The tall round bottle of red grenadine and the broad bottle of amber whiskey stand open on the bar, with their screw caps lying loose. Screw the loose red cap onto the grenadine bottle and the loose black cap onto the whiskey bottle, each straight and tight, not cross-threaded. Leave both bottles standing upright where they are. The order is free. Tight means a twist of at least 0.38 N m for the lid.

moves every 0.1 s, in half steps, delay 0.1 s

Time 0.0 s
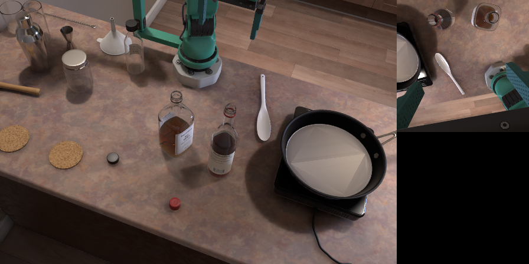C554 R526650428500600500406500535110

hold
R494504500500498500500
R486510497500496500490
R465522492500492500500
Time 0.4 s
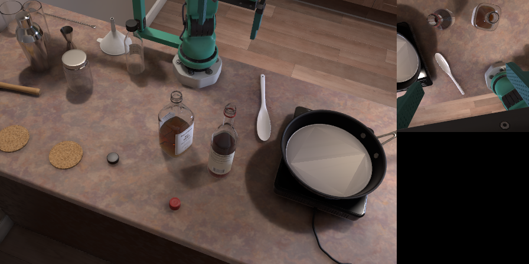C554 R526650428500600500406500535110

R445536486500486500481
R421554481500478500500
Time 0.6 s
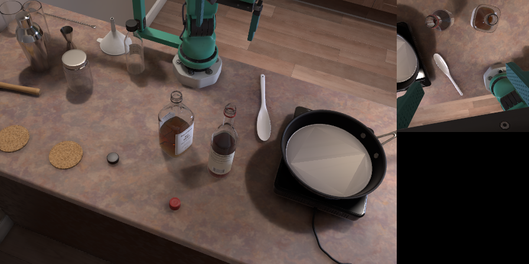C554 R524652428500600500406500533107

R403572476500472500490
R393586475500468500500
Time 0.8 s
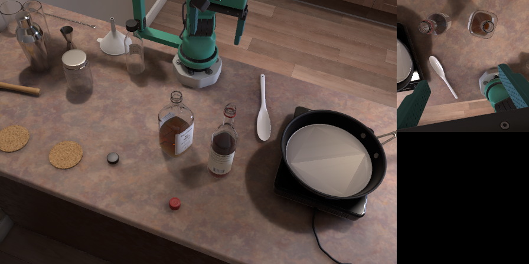C554 R518656426500600500404500527091

R388596474500466500491
R388602474500464500500
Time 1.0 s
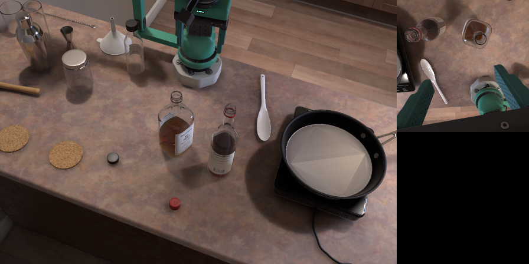C554 R509663424500600500402500519081

R390606474500464500492
R395608476500464500500
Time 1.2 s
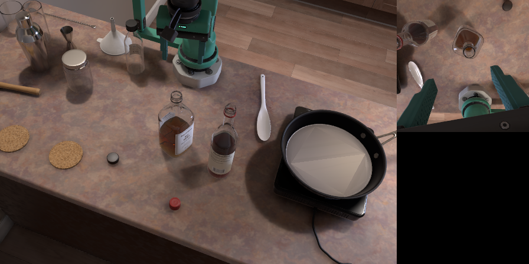C554 R499671422500600500400500508072

R397610476500464500496
R400614476499464501500
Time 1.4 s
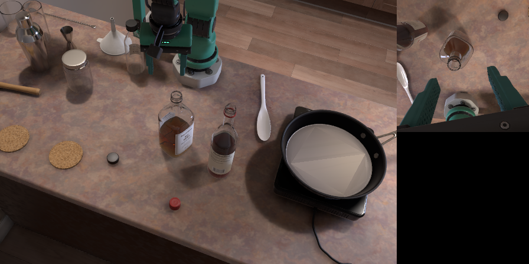C554 R490680420500600501400500498064

R403618476499464501500
R406620476499464501500
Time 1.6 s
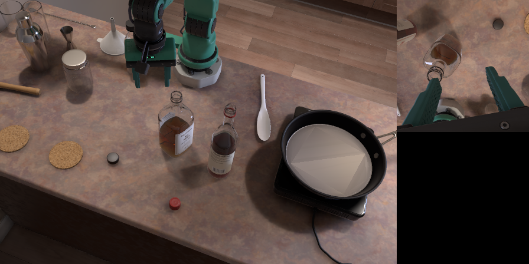C554 R482690418500600501401500487060

R409622479500464500500
R414626479500464500500
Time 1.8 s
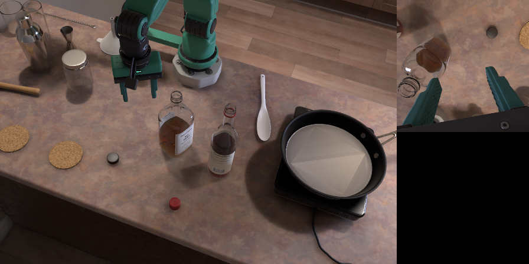C554 R474700415500600500403500477060

R418630481499464501500
R427634481499464501500
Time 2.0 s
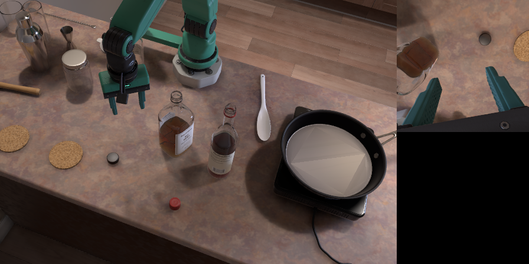C554 R466710414500600501406501466060

R435636484499464501500
R449630487500468500500
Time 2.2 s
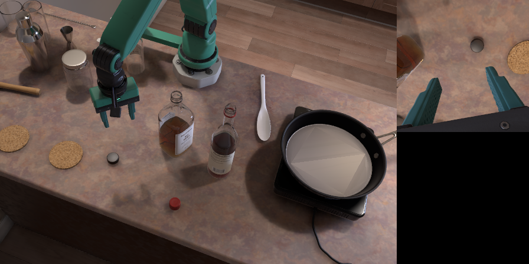C554 R459721412500600500410500457060

R463618491500472500500
R476594495499478501500
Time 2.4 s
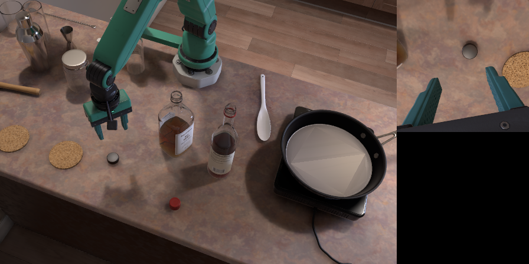C554 R455733411500600500415500448060

R487566495499484501500
R496538498
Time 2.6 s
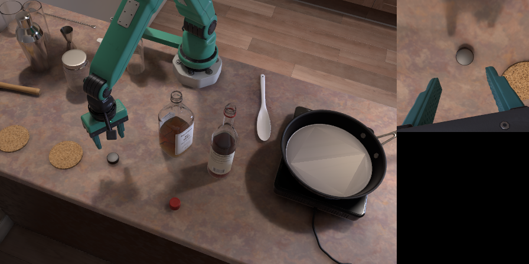C554 R452742411500600501419501442060

R499518499
hold
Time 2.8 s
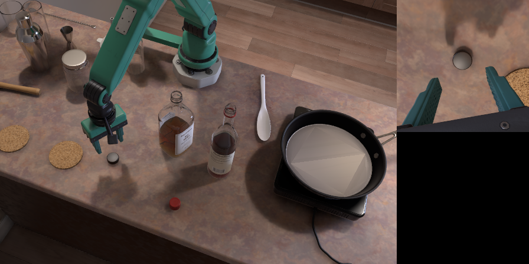C554 R451746410500600500421500439060

R500502500
hold
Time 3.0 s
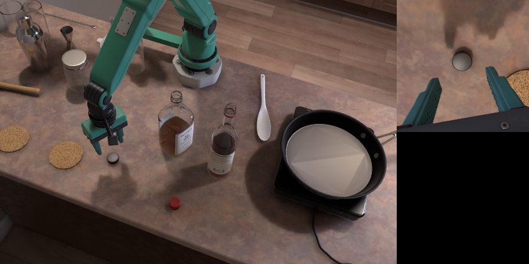C554 R451747410500600500421500439060

hold
R500512500
R501524499500500500497
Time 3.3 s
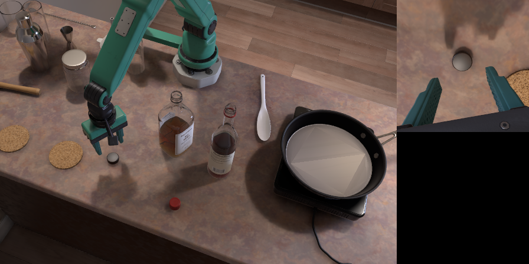C554 R451747410500600500421500439060

R501542499
R501554499
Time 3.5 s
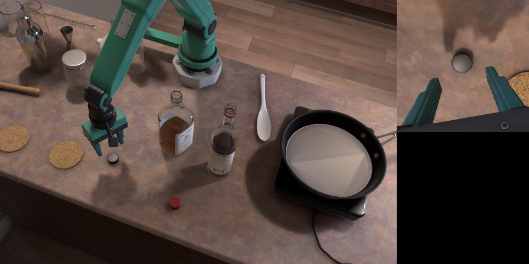C554 R452749410500600500421500439060

R503560500
R501558499500500500496
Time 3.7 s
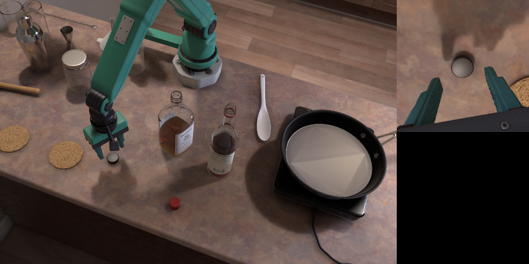C554 R452754410500600500421500439057

R500548500
R500538500
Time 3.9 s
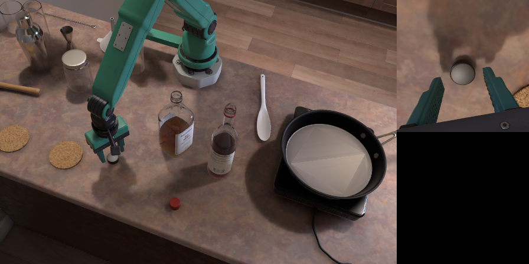C554 R452759410500600500421500439053

R500526500
R500518500
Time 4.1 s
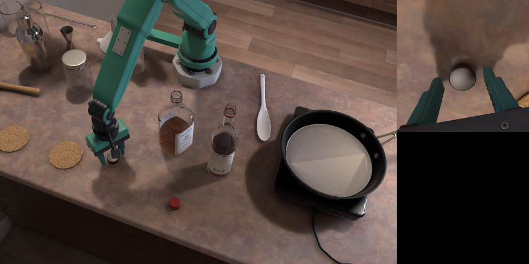C554 R452762410500600500421500439053

R500510500
R500506500500500500460
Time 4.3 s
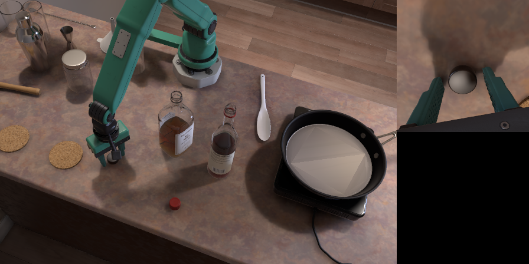C554 R452764410500600500421500439053

R500502500500500500460
R500500500500500500460
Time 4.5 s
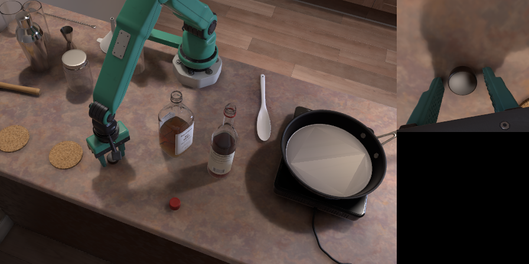C554 R452764410500600500421500439050

R500500500500500500462
R500498500
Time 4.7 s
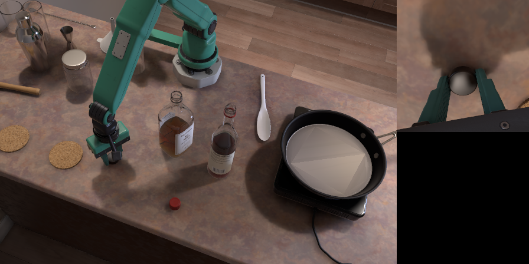C554 R452764410500600500421500439035

R501488501
R503470500500498500500
R508440503500492500500
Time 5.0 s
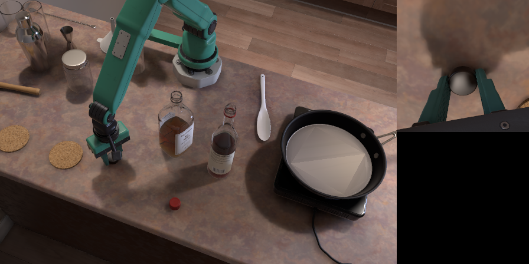C554 R452764410500600500421500439035

R515410505500480500500
R531380509500460500500
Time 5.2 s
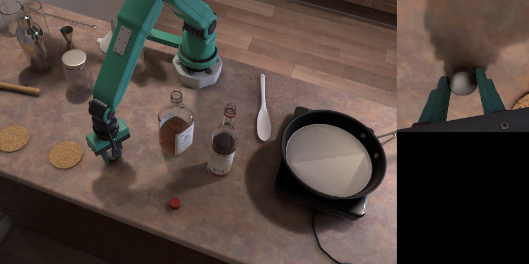C554 R452760410500600500422500438035

R543362514500440500500
R556354518500422500500
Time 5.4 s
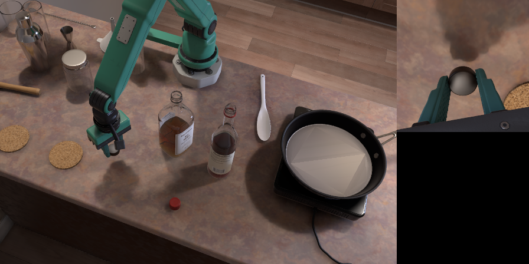C554 R454750411500600500428500431035

R565352522501412499500
R573356525501408499500
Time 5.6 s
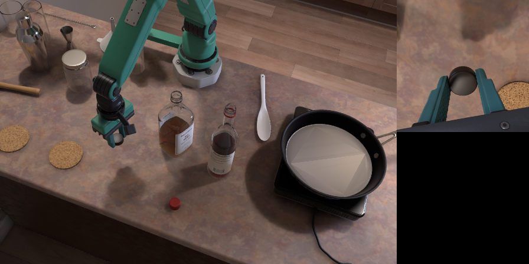C554 R459738412500600499444499417035

R579358525501408499500
R584362528500408500500
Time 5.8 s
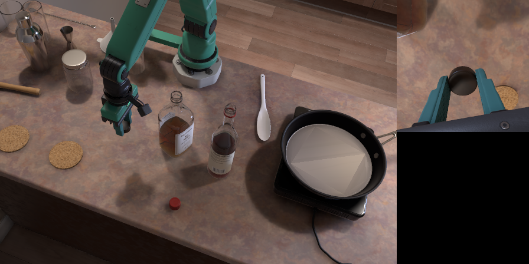C554 R465725414500600500469500405035

R590364528500406500500
R594368529500406500500
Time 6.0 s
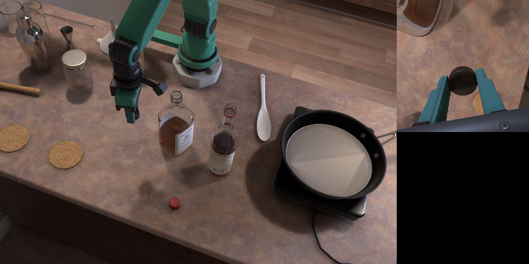C554 R472713416500600500495500400035

R597374529501408499500
R595390531501410499500
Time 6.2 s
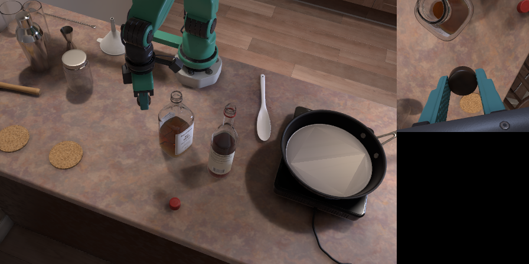C554 R480702419500600499523499403035

R588412529501416499500
R572446523500434500500
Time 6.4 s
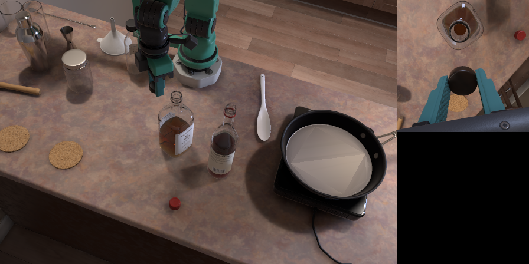C554 R488691422500600500548500412035

R551474515500454500500
R529492508500474500500
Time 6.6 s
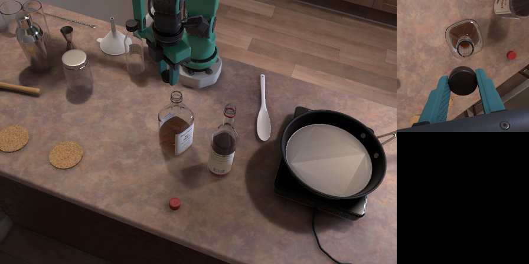C554 R495685424500600500567500425035

hold
hold
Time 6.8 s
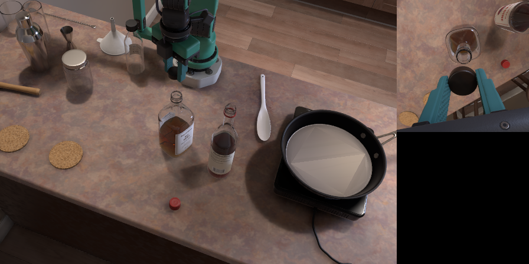C554 R498684425500600500574500432035

hold
hold
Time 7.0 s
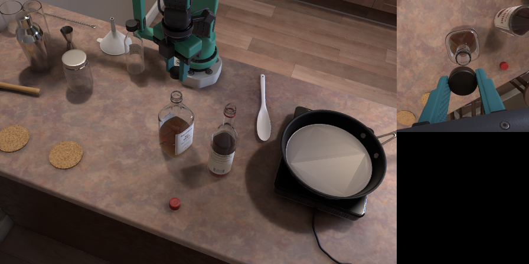C554 R498684425500600500575500434035

R500512500
R500526500
R500544500
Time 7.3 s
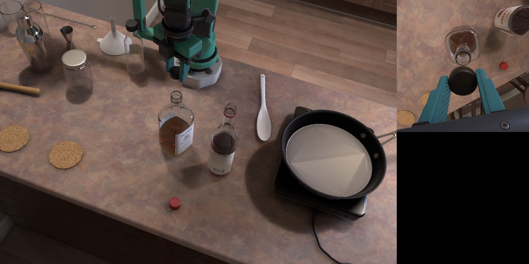C554 R498685425500600500575500434035

R500558497
R501564499
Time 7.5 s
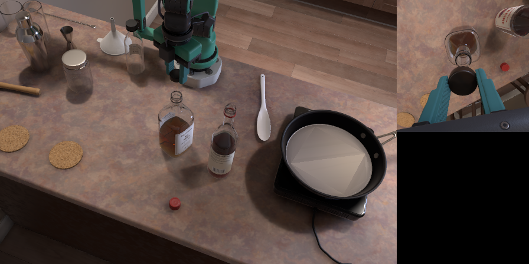C554 R498688425500600500575500433035

R500562500
R500554500
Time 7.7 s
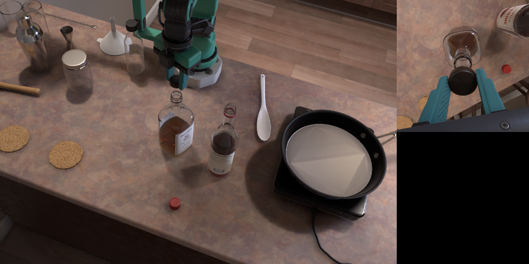C554 R498694425500600500575500433035

R500544500
R500536500
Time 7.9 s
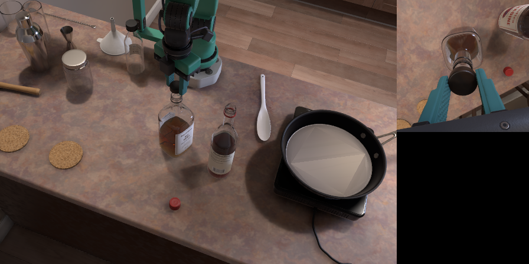C554 R499699425500600500575500433035

R500528500
R500522500
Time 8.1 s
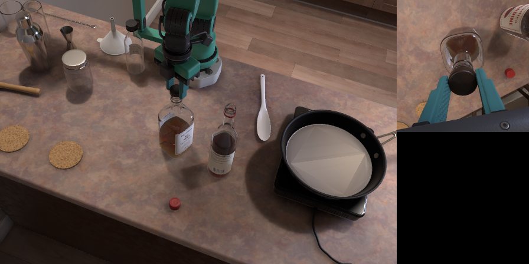C554 R499702425500600500575500433035

R500518500
R500514500
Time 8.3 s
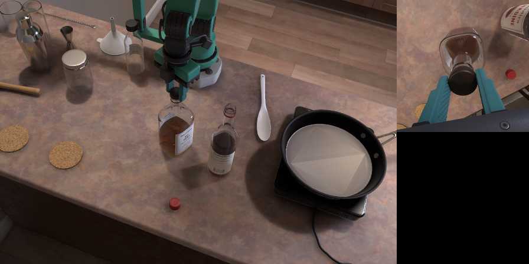C554 R498704425500600500575500433035

R500510500
hold
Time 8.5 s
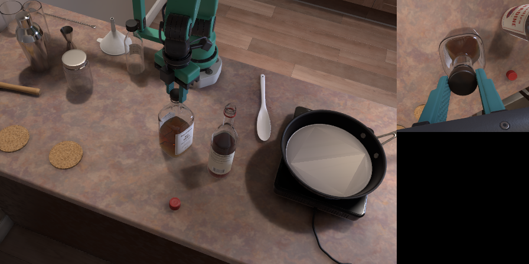C554 R499705425500600500575500433035

hold
R500508500500500500500
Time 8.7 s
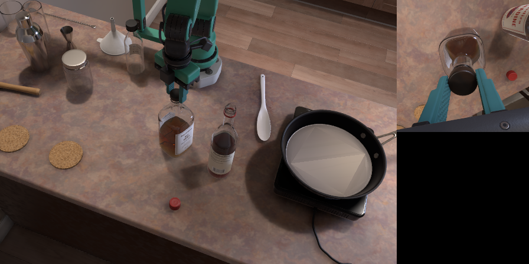C554 R499705425500600500575500433035

hold
hold
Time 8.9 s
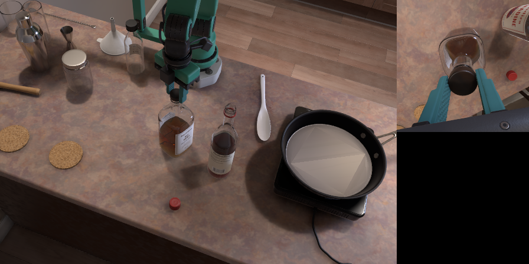C554 R499705425500600500575500433035

R500508500500518500500
R500510500500538500500
R500510500500570500500
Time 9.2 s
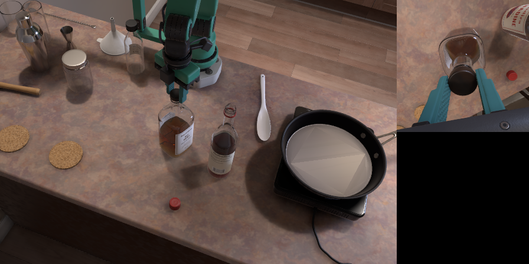C554 R499705425500600500573500432035

R500510500500598500500
R500510500500616500500
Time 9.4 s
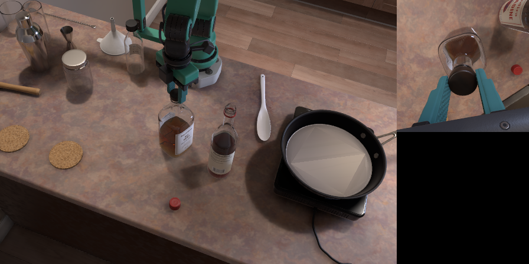C554 R499705425500600500561500421035

R500510500500622500500
R500510500500622500500
